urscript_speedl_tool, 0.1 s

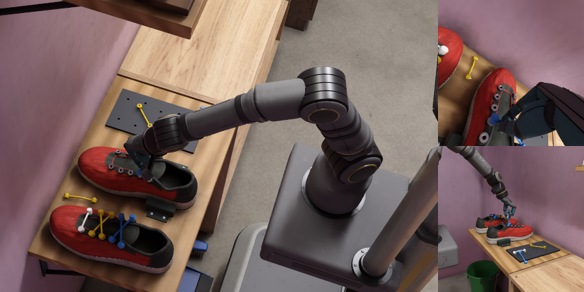R -18 1400 840, 18 98 -6, -76 17 63, 0, tips 12 33 105, 14 45 106, 6 37 55. Base. Camera 1515, 9 84 54, 99 -11 0

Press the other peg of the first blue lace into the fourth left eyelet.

speedl(in_tool([0.000, 0.000, 0.000, 0.00, 0.00, 0.00]), a=5)
rq_move(253)
set_thumb([0.000, 0.000, 0.000])
set_index([0.000, 0.000, 0.000])
set_middle([0.000, 0.000, 0.000])
set_base([0.000, 0.000, 0.00])
